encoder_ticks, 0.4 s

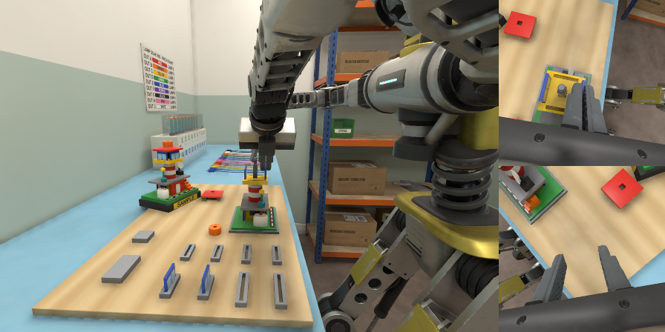R joints 85 81 -91 126 -84 58 -20, 379 -230 125, 23 44 -87, 88 -47 0, 42. L joints 105 37 -109 121 -79 38 -10, 358 -16 154, 2 -61 -79, -100 -3 -1, 3. Torso joints 380. Base. Camera 349 543 274, 8 -97 -22, -100 -8 0
3013,2970,1018,3486,1092,2703,1822,42,3239,2467,805,3427,1148,2476,1935,3,380,0,0,2048

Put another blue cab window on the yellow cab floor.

3013,2969,1018,3486,1092,2703,1822,42,3232,2467,800,3425,1140,2470,1933,0,380,0,0,2048
